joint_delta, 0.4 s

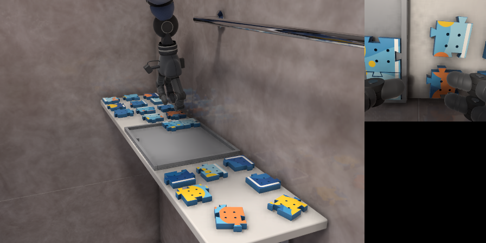R joints 104 20 -109 96 -69 6 77, 808 11 57, 11 7 -99, 0 100 7, 52, tips 0 -38 162, 15 36 163, -15 37 163. Torso joints 580. Base. Camera 393 -1073 403, 36 87 -33, 92 -38 0

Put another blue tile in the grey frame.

R484402502411507496489501t500500500i500500500m500500500 B500500500
